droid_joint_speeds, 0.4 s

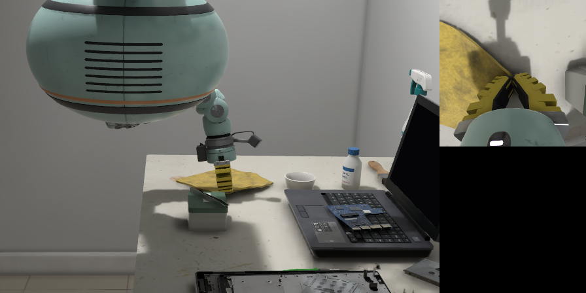R joints 48 0 -29 33 -73 -34 -172, 378 -207 27, -15 -15 -98, -99 9 13, 0. Torso joints 586. Camera -1210 -63 580, 96 -8 -27, -7 -100 3

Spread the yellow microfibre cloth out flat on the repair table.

[-0.01, 0.00, 0.00, 0.01, 0.01, 0.00, -0.02, 1.00, 0.000]
